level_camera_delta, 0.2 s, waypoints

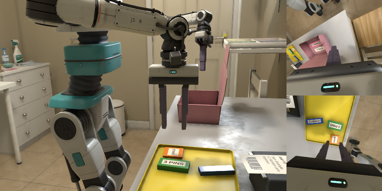R 77 263 664, 0 100 0, -98 0 22, 43. L 284 200 1230, -9 94 -33, 48 33 81, 0. Base. Camera 361, -1 26 97, 100 4 0

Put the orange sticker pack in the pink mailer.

R499510496500501500527 L500500500500500500501 B500500500
